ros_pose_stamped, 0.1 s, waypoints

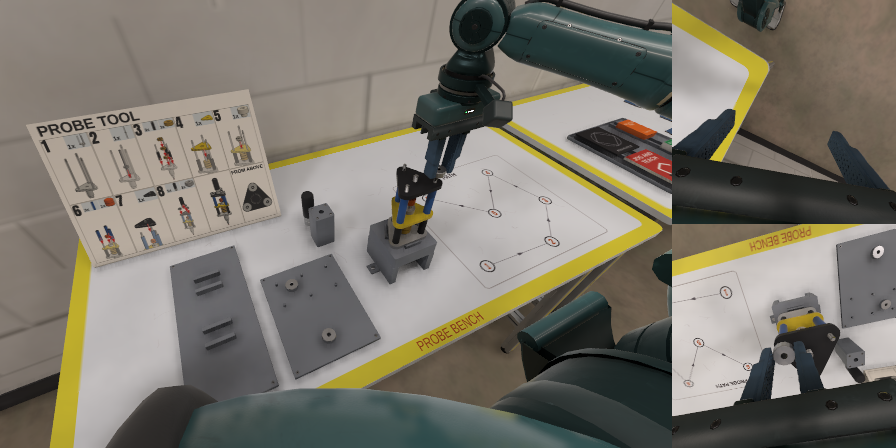R 412 -374 1050, 0 0 -100, 1 100 0, 25. L 278 360 967, 0 -1 -100, -29 96 -1, 110. Base. Head -26 46. Camera 102 -35 1355, 63 -30 -72, -43 -90 0
right_pose: {position: {x: 0.4118, y: -0.3741, z: 1.0502}, orientation: {x: 0.004, y: 1.000, z: 0.002, w: 0.000}}
right_gripper: {position: 0.0246}
left_pose: {position: {x: 0.2780, y: 0.3605, z: 0.9674}, orientation: {x: 0.147, y: -0.989, z: 0.003, w: 0.000}}
left_gripper: {position: 0.1100}
base: {forward: 0.0000, left: 0.0000, turn_left: 0.000}
head: {pan: -0.450, tilt: 0.798}

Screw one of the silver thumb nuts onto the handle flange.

right_pose: {position: {x: 0.4118, y: -0.3741, z: 1.0481}, orientation: {x: -0.001, y: 1.000, z: 0.000, w: 0.000}}
right_gripper: {position: 0.0000}
left_pose: {position: {x: 0.2779, y: 0.3605, z: 0.9680}, orientation: {x: 0.142, y: -0.990, z: 0.001, w: 0.000}}
head: {pan: -0.453, tilt: 0.798}
